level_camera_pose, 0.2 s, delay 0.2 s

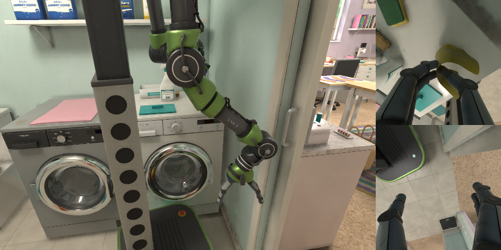R 181 551 564, 8 100 0, 100 -8 -2, 126, tips 0 -75 146, 12 74 147, -12 74 147. L 66 300 1309, -13 98 14, 67 19 -72, 0, tips 0 7 146, 12 -7 147, -12 -7 147. Base. Camera 1282, -1 41 91, 100 2 0
R545638391508600500600492498126t500500500i500500500m500500500 L517575577487598514567519428000t500500500i500500500m500500500 B500500500

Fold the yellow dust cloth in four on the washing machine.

L519575575493600505582509444000t500490496i500509496m500507497
